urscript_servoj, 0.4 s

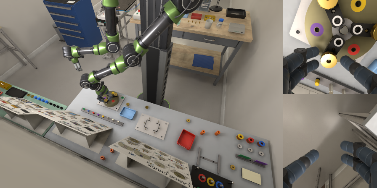R joints 51 1 93 -39 -85 -101, 276 -579 962, -1 0 -100, 64 77 0, 34, tips 0 -26 146, 12 25 147, -12 25 146. L joints -49 38 34 -7 -111 -10, 425 -154 942, 0 0 -100, -53 85 0, 33, tips 0 25 145, 12 -25 147, -12 -24 147. Torso joints 838. Base. Camera 762 405 1808, -48 -32 -81, -50 86 -4
servoj([0.8988, 0.0122, 1.6145, -0.6860, -1.4853, -1.7677]) # right
rq_move(187) # right
set_thumb([0.000, -0.026, 0.146]) # right
set_index([0.012, 0.025, 0.147]) # right
set_middle([-0.012, 0.025, 0.146]) # right
servoj([-0.8500, 0.6677, 0.5866, -0.1140, -1.9358, -0.1702]) # left
rq_move(189) # left
set_thumb([0.000, 0.025, 0.145]) # left
set_index([0.012, -0.025, 0.147]) # left
set_middle([-0.012, -0.024, 0.147]) # left
set_torso([0.838])
set_base([0.000, 0.000, 0.0000])

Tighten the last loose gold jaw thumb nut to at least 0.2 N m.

servoj([0.8992, 0.0115, 1.6156, -0.6859, -1.4853, -1.7681]) # right
rq_move(186) # right
set_thumb([0.000, -0.027, 0.146]) # right
set_index([0.012, 0.025, 0.146]) # right
set_middle([-0.012, 0.024, 0.146]) # right
servoj([-0.7639, 0.6190, 0.6772, 0.3206, -1.9110, 0.4869]) # left
rq_move(187) # left
set_thumb([0.000, 0.026, 0.145]) # left
set_base([0.000, 0.000, 0.0001])
